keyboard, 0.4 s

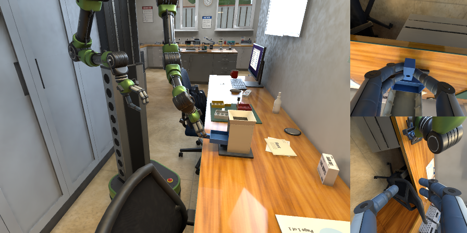R -165 333 873, 65 66 -38, 59 -75 -29, 42, tips 0 -30 145, 12 29 147, -12 29 147. L 145 522 922, 45 88 -15, 19 7 98, 14, tips 0 16 144, 12 -15 145, -12 -15 146. Base. Camera 600, -1 41 91, 100 1 0

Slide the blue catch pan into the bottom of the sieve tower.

L> d18 f2 s4 x14
